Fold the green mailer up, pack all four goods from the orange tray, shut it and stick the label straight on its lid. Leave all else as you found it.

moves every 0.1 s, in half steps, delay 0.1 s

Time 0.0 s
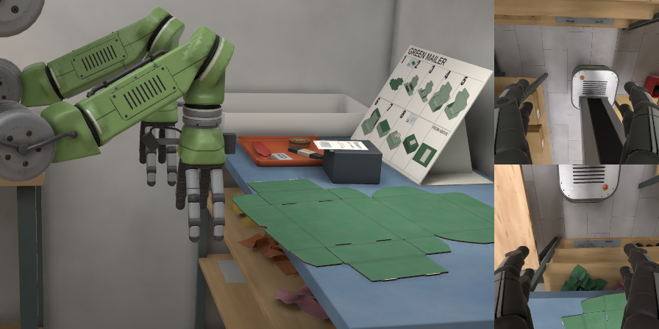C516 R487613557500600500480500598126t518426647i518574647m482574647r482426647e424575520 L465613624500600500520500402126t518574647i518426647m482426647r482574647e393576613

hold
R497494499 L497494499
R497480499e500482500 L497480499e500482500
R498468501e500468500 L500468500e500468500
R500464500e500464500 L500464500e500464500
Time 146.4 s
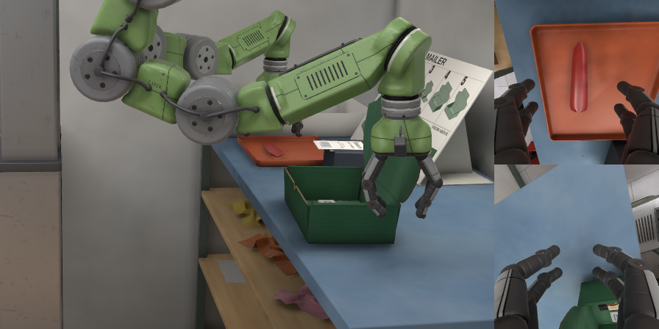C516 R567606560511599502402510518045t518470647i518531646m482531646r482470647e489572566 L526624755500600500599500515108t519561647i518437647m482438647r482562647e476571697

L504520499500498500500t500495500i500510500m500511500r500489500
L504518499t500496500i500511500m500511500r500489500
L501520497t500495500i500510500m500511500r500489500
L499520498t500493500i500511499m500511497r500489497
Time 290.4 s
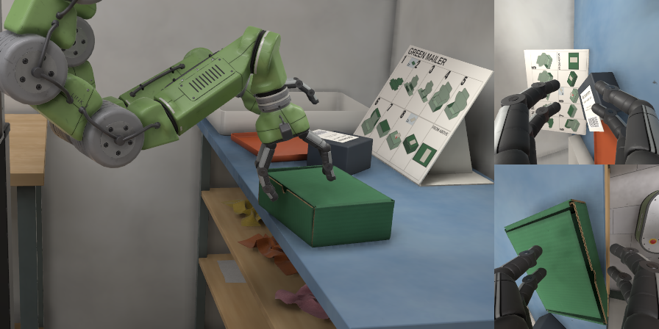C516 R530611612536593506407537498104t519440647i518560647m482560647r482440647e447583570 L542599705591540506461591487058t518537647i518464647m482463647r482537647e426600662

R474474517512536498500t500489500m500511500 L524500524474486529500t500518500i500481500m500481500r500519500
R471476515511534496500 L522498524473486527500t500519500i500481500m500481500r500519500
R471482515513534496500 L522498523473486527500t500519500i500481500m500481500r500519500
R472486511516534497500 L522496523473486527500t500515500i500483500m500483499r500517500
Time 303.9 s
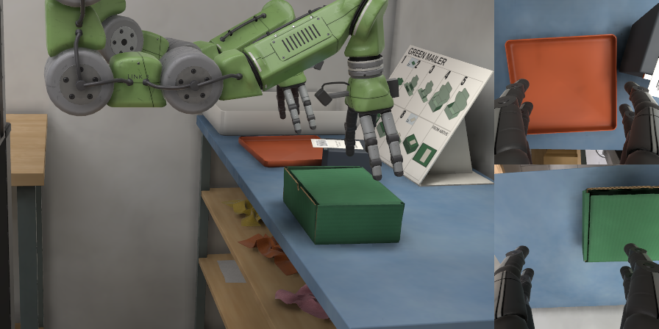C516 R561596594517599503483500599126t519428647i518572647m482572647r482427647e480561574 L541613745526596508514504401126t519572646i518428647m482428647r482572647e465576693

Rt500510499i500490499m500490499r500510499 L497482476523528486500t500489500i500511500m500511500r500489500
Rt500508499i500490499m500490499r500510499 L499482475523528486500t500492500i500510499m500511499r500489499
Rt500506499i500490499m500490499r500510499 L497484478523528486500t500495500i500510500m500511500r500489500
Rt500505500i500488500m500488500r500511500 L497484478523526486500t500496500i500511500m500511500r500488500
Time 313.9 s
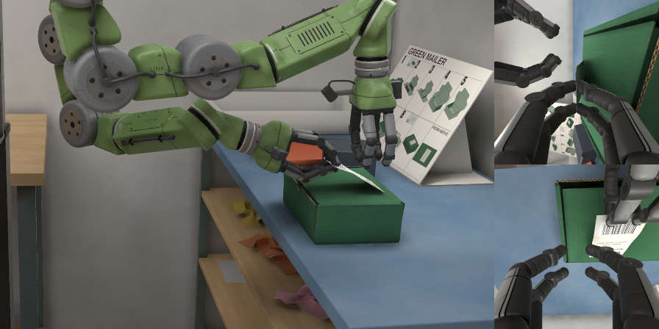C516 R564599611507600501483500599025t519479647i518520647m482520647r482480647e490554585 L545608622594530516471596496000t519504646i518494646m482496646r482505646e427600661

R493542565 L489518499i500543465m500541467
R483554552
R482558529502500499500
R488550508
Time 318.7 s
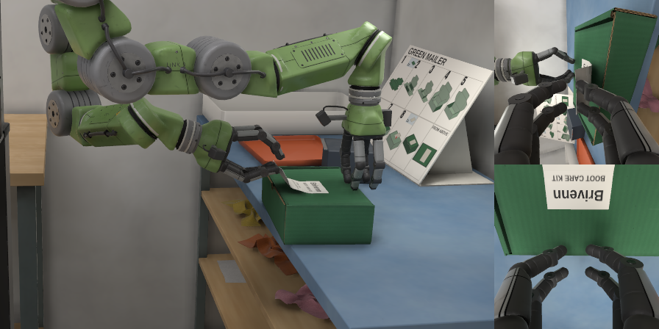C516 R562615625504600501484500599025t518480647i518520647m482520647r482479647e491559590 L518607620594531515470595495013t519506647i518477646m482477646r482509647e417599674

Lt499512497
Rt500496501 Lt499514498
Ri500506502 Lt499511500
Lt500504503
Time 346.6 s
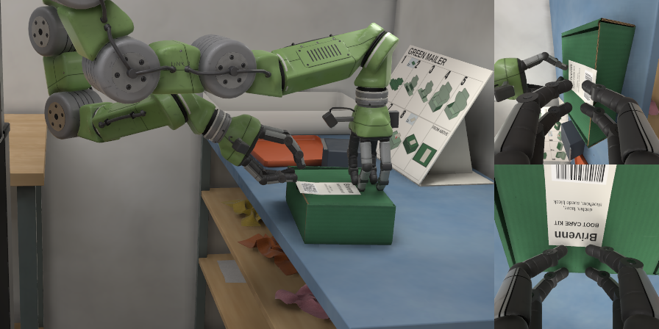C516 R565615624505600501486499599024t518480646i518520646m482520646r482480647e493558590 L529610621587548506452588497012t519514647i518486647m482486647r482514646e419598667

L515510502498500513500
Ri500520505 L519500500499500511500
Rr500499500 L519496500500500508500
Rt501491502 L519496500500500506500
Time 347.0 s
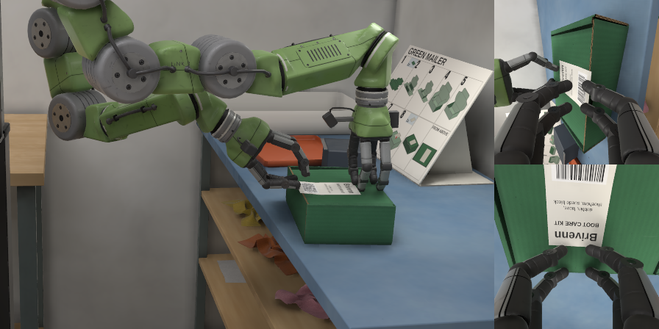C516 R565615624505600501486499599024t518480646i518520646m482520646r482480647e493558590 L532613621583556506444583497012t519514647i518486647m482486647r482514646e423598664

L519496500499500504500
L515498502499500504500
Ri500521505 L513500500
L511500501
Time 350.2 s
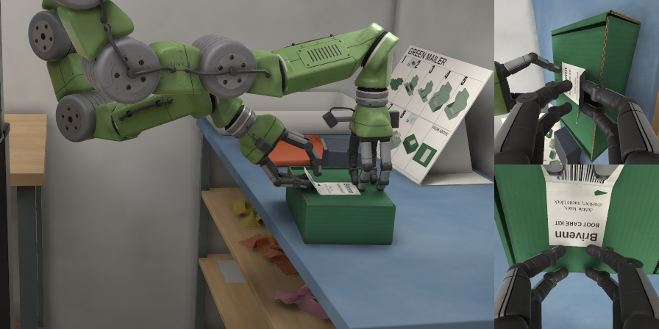C516 R565615624505600502486499599026t519479646i518521647m482520646r482479646e493558590 L536612621581559506442581496012t519514647i518486647m482486647r482514646e426598661

Rt501496502
Lt500497500i500503500m500503500r500498500
Lt500495500i500505500m500505500r500496500
R491528499i500521504 Lt500495500m500505500
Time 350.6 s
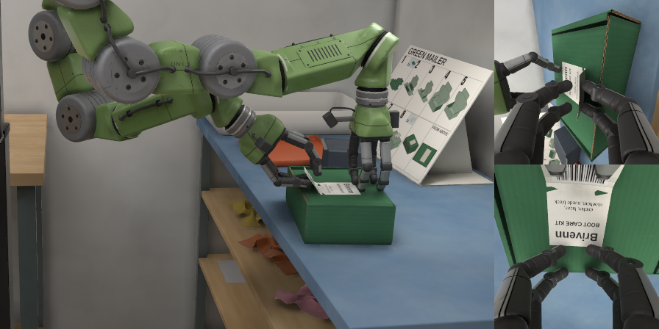C516 R565615624505600502486499599026t519479647i518521647m482520646r482479646e493558590 L536612621581559506442581496010t519513647i518487647m482487647r482513646e426598661

Rt501496501 Lt500495500i500505500m500505500r500495500
Ri500520504 Lt500495500i500505500m500505500r500495500
Lt500495500i500505500m500505500r500495500
Lt500498500i500502500m500502500r500497500
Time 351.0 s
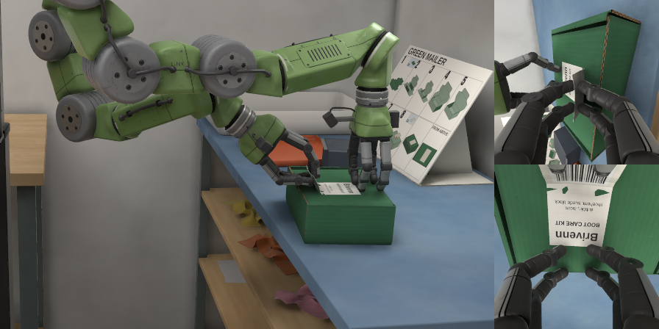C516 R565615624505600502486499599026t519479647i518521647m482520646r482479646e493558590 L536612621581559506442581496000t519508647i518491647m482492647r482509647e426598661

Rt500497501 Lt500488493i500519490m500518490r500483491
Lt500476485i500534477m500533477r500468479
L502500499t500468477i500543464m500542465r500459466
Lt500469479i500541467m500540468r500460469
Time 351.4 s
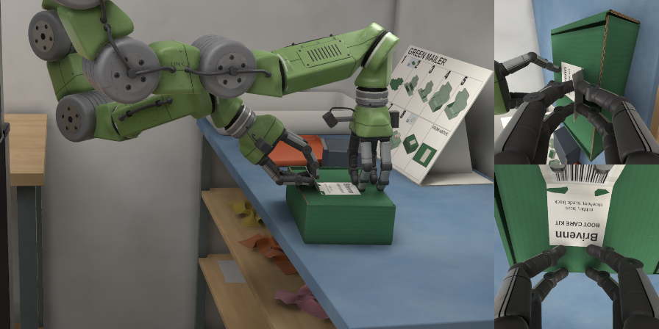C516 R565615623505600502486499599026t518479647i518521647m482520646r482479646e493558590 L536612621581559506441581497000t519506646i518494646m482495646r482506646e426598661

Li500540468
Ri500519504 L502494499t500472481i500540469
L502490499
L500486500
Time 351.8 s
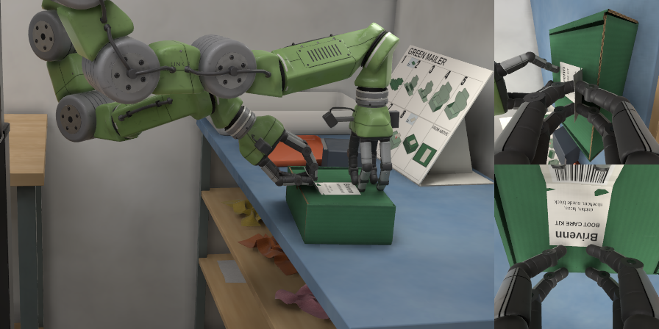C516 R565615623505600502486499599026t518479646i518521647m482520646r482479646e493558590 L536613621580559506441580497000t519505645i518495646m482495645r482506645e426598661

Rt501498501 L497484499
L496482499499500498500
L494480500
L493480498
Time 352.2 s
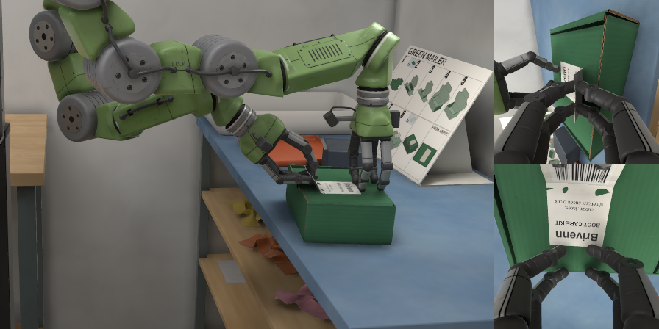C516 R565614624504600502486499599026t519479646i518521646m482520646r482479646e493558590 L536612622580560506440580497000t519505645i518495646m482496645r482506645e426597661

Ri500518505 L492478496
R498498501500500500500t500498501 L498500501500500500500
R500500500 L501502497499500498500
R500504500
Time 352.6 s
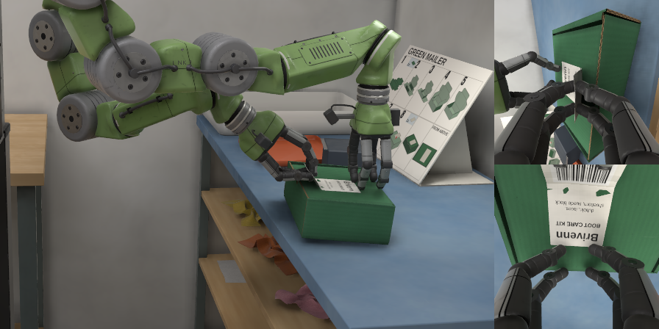C516 R565613624503600502486498599038t519478647i518532650m482520646r482479646e494556590 L536611622580560506440580496000t519505645i518495646m482496645r482505645e426597661

Rt500501499i500505500
Ri500503500
Rt500502499i500500499
Ri500498500
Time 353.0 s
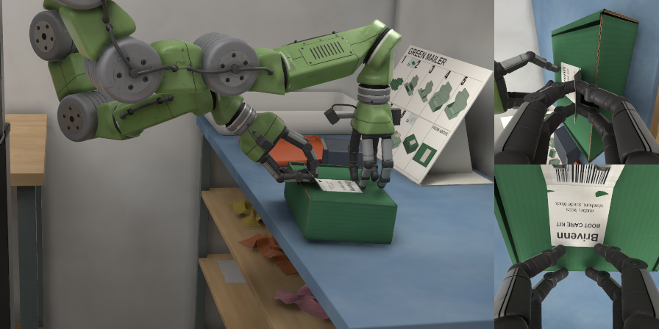C516 R565613624504600502486498599037t519479646i518532649m482520646r482479646e493557590 L536611622580559506441580496000t519505645i518495646m482496645r482505645e426597661

Ri500496499
Ri500494499
Ri500492499
Ri500491499 Li500540468m500540468r500461470
Ri500490498
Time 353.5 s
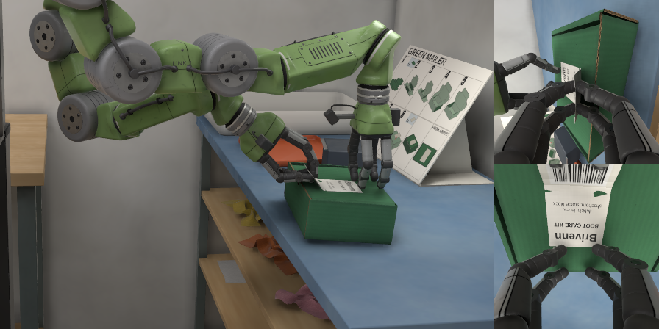C516 R565614624504600502486498599032t519480646i518528648m482520646r482479646e493557590 L536611621580559506441580496000t519505645i518495646m482496645r482505645e426597661

R497504497497502499500t500502500i500492498m500498500r500502500 L497500499
R499496496497508497500t500504500i500491499m500495500r500505500 L497502499499502496500
R501490496497514497500i500494500 L497504499
R503488497496512495500t500504500i500495500m500495500r500505500 L497506499499502496500
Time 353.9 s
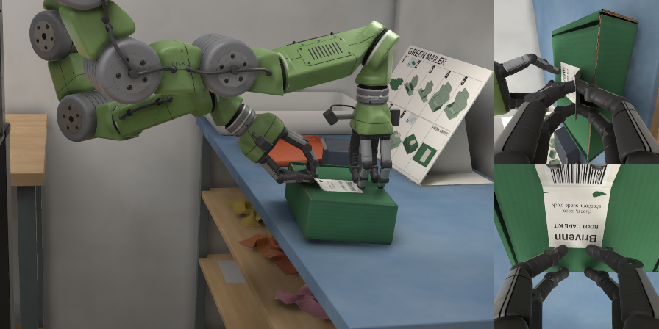C516 R566613624505600501491500600019t519483646i518518647m482517646r482483646e493557590 L536612621581558505442581496000t519505645i518495645m482496645r482505645e426598661

R506492498t500504500i500495500m500495500r500505500 L499506498
R504500499t500504500i500495500m500495500r500505500 L499504498499500498500
R501504497501500497500t500504500i500495500m500495500r500505500
R497504499t500504500i500495500m500495500r500505500
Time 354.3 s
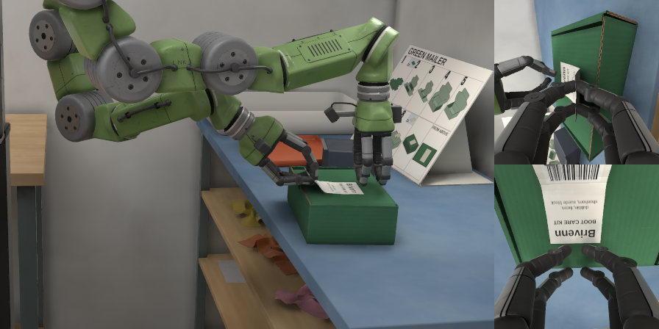C516 R567613623507600500494501600009t519487646i518513647m482511647r482488647e493557590 L536612621582557505443582496000t519505645i518495645m482496645r482505645e425598662

Rt500504500i500494500m500495500r500505500
Rt500504500i500495500m500495500r500505500
Rt500504500i500494500m500495500r500505500
Rt499504500r500504500
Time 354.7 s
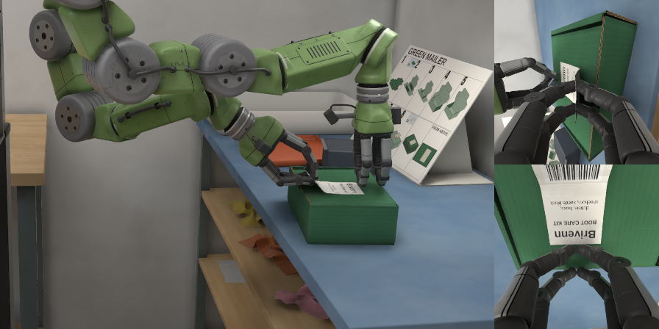C516 R567613623508600500494501600000t519492646i518507647m482507647r482493647e492557590 L536613621582557505443582496000t519505645i518495645m482496645r482505645e425598662

Rt499503499i500495498m500494498r500505498
Rt500511495i500483491m500483491r500517491 L498498501
Rt500518490i500473484m500473484r500527484 L496498501
Rt500520489i500471482m500470481r500530482
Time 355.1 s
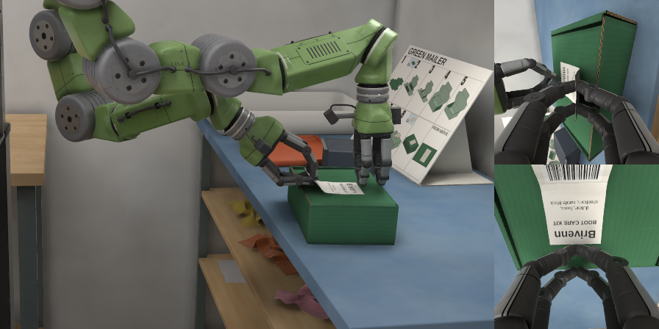C516 R567613623508600500494500600000t518494646i518505646m482505646r482494646e492557590 L536612621582557505443582496000t519505645i518495645m482496645r482505645e425598662

hold
Rm500471482
hold
R502502499499500503500
R506508500500498506500
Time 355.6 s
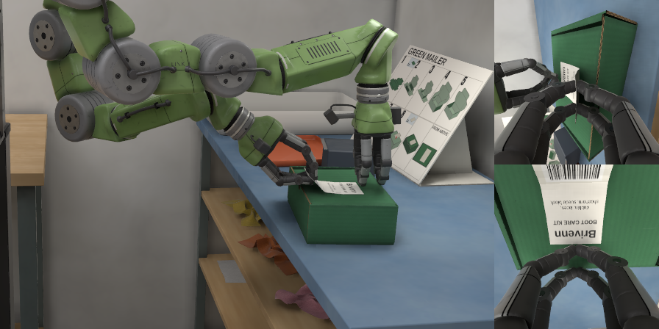C516 R567613623507600500494501600000t518495646i518505646m482505646r482495646e493557590 L536612621582557505443582496000t519505645i518495645m482496645r482505645e425598662

R506512500502498506500 L498496501501500497500
R502518499501498504500 L497492499500498494500
R499518498 L497488499501498489500
R497524499 L500486500500500487500
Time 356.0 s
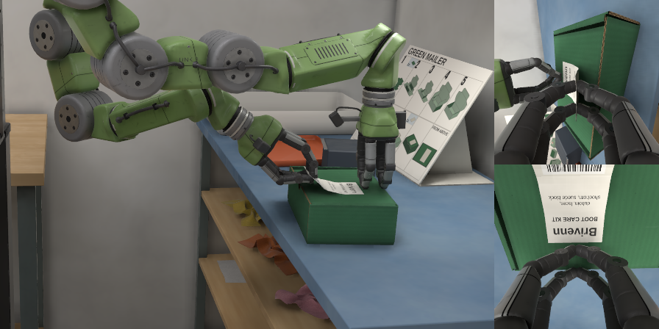C516 R568615624504600500492500600000t518495646i518504646m482505646r482495646e496555591 L536611621584554506446584496000t519505645i518495645m482496645r482505645e424598662

R497528499 L504484501502500485500
L508482500502500485500
L506484498500500487500
L500486500500500492500
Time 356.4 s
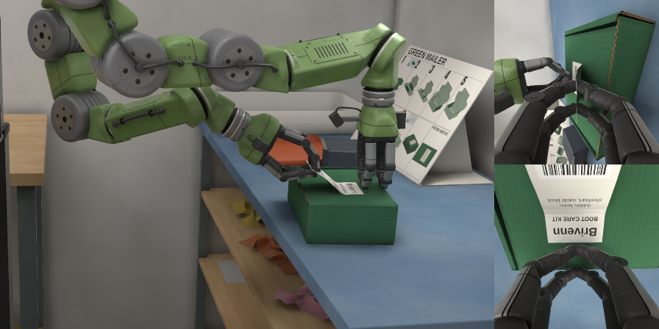C516 R568615624504600500492500600000t518495646i518504646m482505646r482495646e496555591 L538608621589545506455589497000t519505645i518495645m482496645r482505645e423598663

L496490499500500494500
L496496499501500496500
L496496501501500496500
L496496501
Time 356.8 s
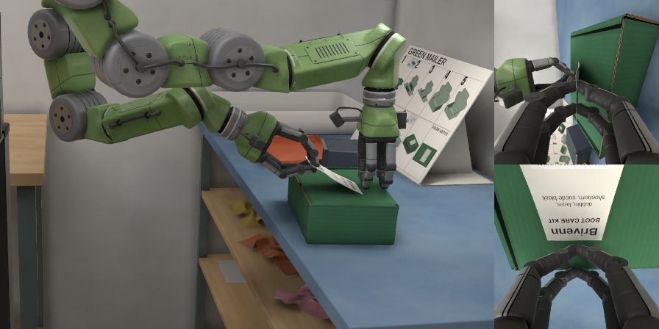C516 R568615624504600500492500600000t518495646i518504646m482505646r482495646e496555591 L536606621591542506458591497000t519505645i518495645m482496645r482505645e422599664

L498496501
hold
hold
hold
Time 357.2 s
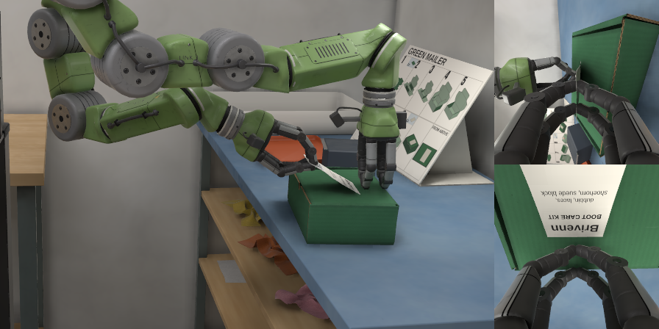C516 R569615624504600500492500600000t518495646i518504646m482505646r482495646e496555591 L536606621591542506459591497000t519505645i518495645m482496645r482505645e422599665

hold
hold
L504502501
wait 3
R497500499t500516491i500476485m500475485r500525485 L501490497500498494500
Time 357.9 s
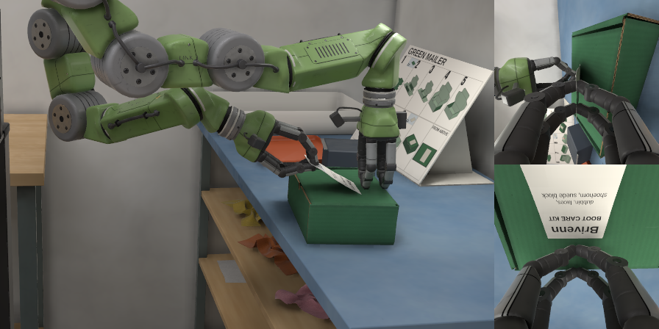C516 R569615624504600500492500600000t518495646i518504646m482505646r482495646e496555591 L536606621591542506459591497000t519505645i518495645m482496645r482505645e422599665

R499472498t500504496i500491494m500490493r500510493 L501482496502496485500
R502446499t500490500i500509499m500509499r500491499 L505478496501496483500
R500434500500500500500t500485501i500516501m500515500r500485500 L510478499502498485500
R496446499 L519486500500500487500
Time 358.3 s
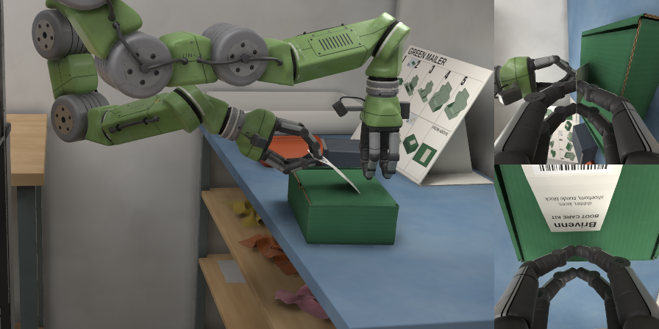C516 R569607624504600500492500600007t518487645i518510645m482510645r482490645e497551591 L538602621594532508468595497000t519505645i518495645m482496645r482505645e422599665

R497464499499500503500 L530496501501500491500
R497484499r500496501 L534504502
L530512501
Rm500501500 L517516501499500504500
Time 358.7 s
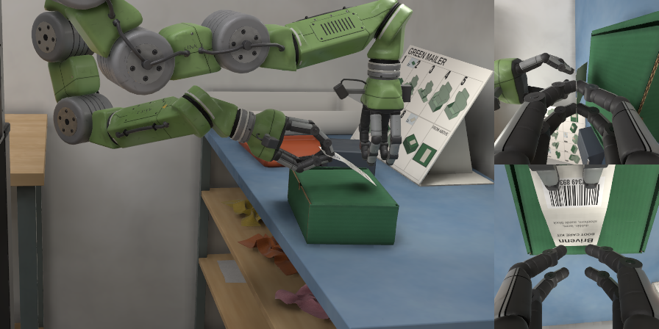C516 R569602624503600500492500600025t518479647i518520647m482520646r482480647e498547592 L545602622595529509471596497000t519505645i518495645m482496645r482505645e425600662

R497500499 L504516499499500509500
R496506499 L496516499498500513500
R496516499 L491518499500500519500
R497528499 L492518500498500521500
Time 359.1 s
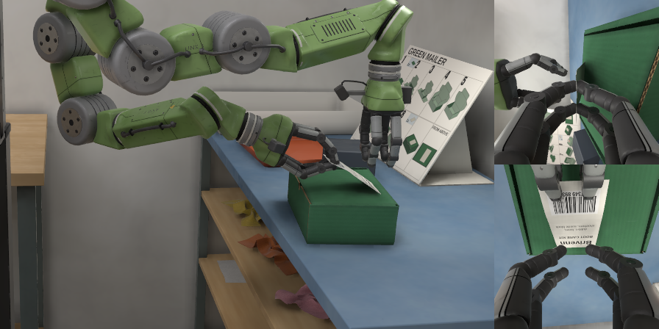C516 R569604624502600500492501600025t518479647i518520647m482520646r482480647e497548592 L545606622592537508463593497000t519505645i518495645m482496645r482505645e426599661

R499538498 L493514498498500521500
R497544499 L496510499
R496540499
R494532500
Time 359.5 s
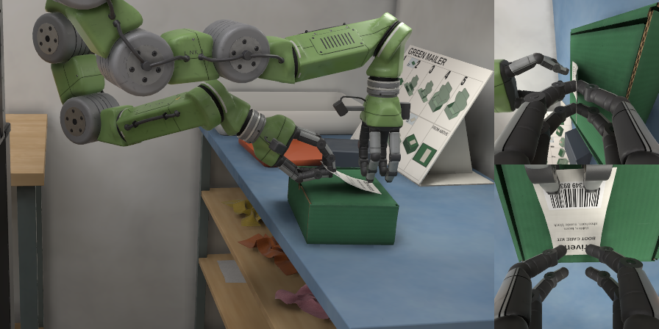C516 R569612624502600500492501600025t518479647i518520647m482520646r482480647e497552591 L544609621588546508454589496000t519505645i518495645m482496645r482505645e428598660

R496522499
R496518499 L497498499
R496518499 Lt499472480r500462471
hold
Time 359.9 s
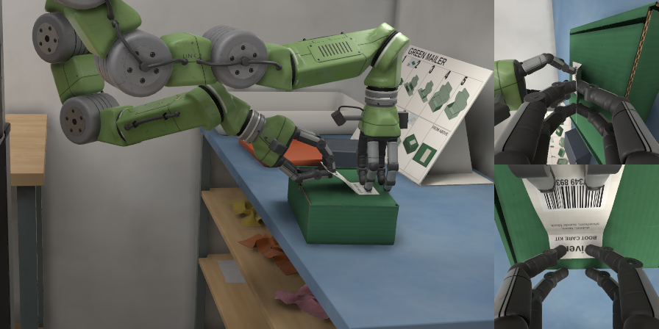C516 R569615624503600500492500600025t518479646i518520646m482520646r482480647e497554591 L544609621588546508454589496000t519505645i518495645m482496645r482505645e428598660

hold
R497518497
Rt500501500i500501501
hold
Ri500501501
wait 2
Rt500501501m500500501
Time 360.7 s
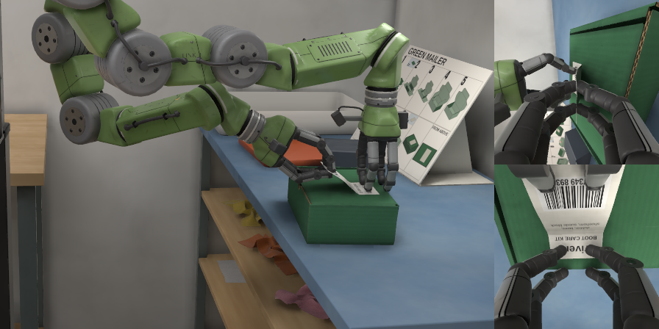C516 R569615624503600500492500600024t519480647i518520647m482520647r482480647e497554591 L544609621588546508454589496000t519505645i518495645m482496645r482505645e428598660

Ri500502502
hold
R496518499
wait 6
Ri500503501
Rm500501500
hold
Rt500500499
hold
hold
hold
hold
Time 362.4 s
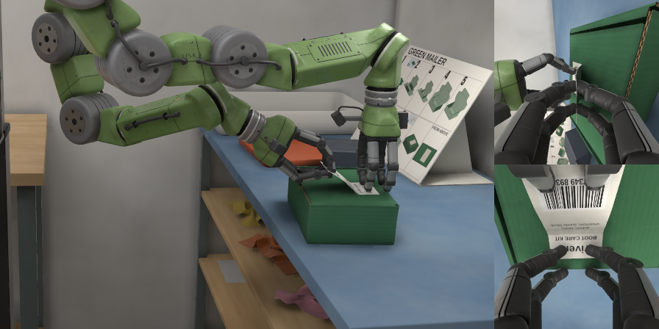C516 R569615624503600500492500600024t519480646i518520646m482520646r482479647e497554591 L544609621588546508454589496000t519505645i518495645m482496645r482505645e428598660

Ri500504502
Rt500500501
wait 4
Ri500504502
hold
Lt500474483i500537472m500537472r500465475
Lt500487494i500519490m500519490r500482491
Lt500501500i500501500m500501500r500500501
Rt499499501i500505503 Lt500501500i500499500m500499500r500501500
Lt500501500i500498500m500499500r500501500
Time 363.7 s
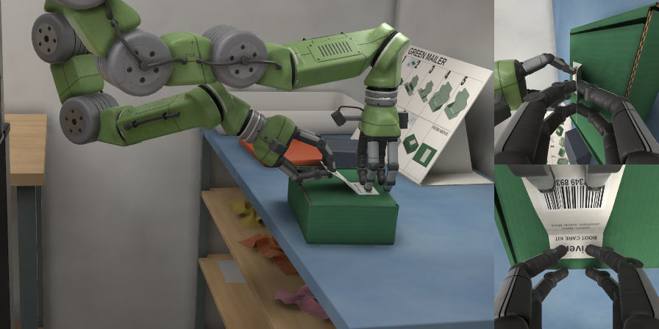C516 R569615624503600500492500600024t519480646i518520646m482520646r482479647e497554591 L544609621588546508454589496000t519506646i518494646m482495646r482506646e428598660

Lt500501499i500498499m500498499r500502499
Lt500503499i500496499m500497499r500503499
Lt500512500i500490500m500488500r500511500
Lt499519500i500484501m500483501r500519500
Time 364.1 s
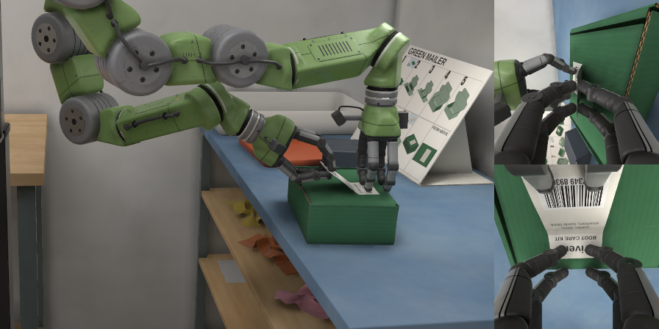C516 R569615624503600500492500600024t518480647i518520647m482521647r482480647e497553591 L544609621588546508454589496002t519509645i518491645m482492645r482509645e428598660

Rt500499500i500506502m500499500 Lt499521500i500485501m500485501r500521500
Lt499517500i500490501m500490501r500518500
R495518497500500500500 Lt500510500r500512500
Ri500507502 Lt501500500i500506499m500506499r500498500
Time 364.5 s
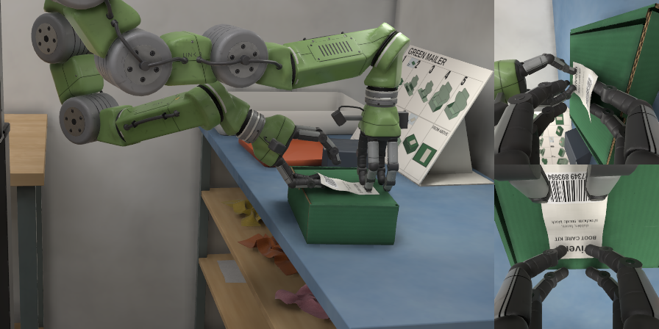C516 R569615624503600500492500600024t518480647i518520646m482521647r482480647e497554591 L544609621588546508454589496040t518532646i518476646m482476646r482531646e428598660

Lt500482497i500523492m500524492r500475494
Lt500469490i500538481m500539481r500458484
Lt500467487i500539476m500539476r500456478
Rr500499500 Lt500484493i500519489m500518489r500475487
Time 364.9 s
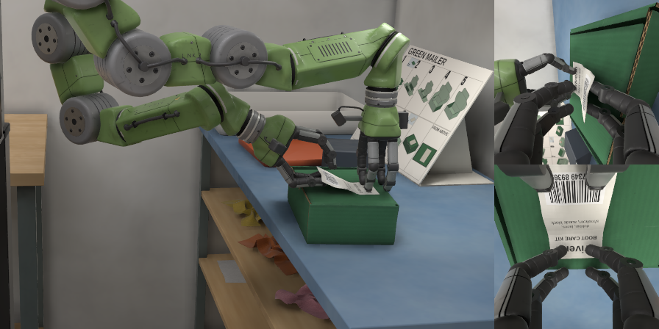C516 R569615624503600500492500600024t518480646i518520646m482520647r482480647e497554591 L545609621588546508454589496000t518514642i518501637m482499638r482512642e428599659

Lt500489498i500509499m500511497r500481493
Lt500497501i500501503m500503502r500490498
Ri500507503 Lt500501502i500496504m500498503r500497500
Lt500504501i500494503m500495502r500501500
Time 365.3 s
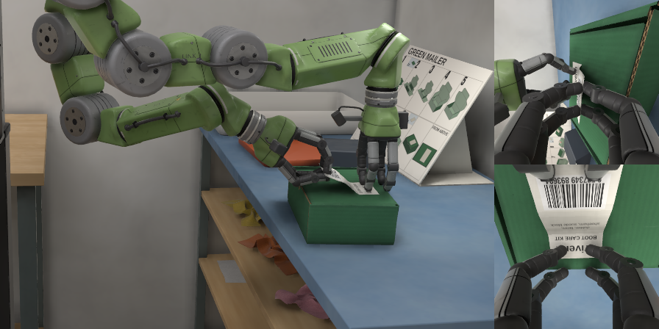C516 R569615624503600500492500600024t518480646i518520646m482520647r482480646e497554591 L544609621588546508454589496000t518513644i518500640m482499641r482511644e428598660

Rt500498501m500501500 Lt500506502i500492504m500494503r500503501
Lt500506502i500491504m500494503r500505502
Lt500505501i500492503m500493503r500505501
Rm500500499 Lt500504501i500494502m500494502r500504501
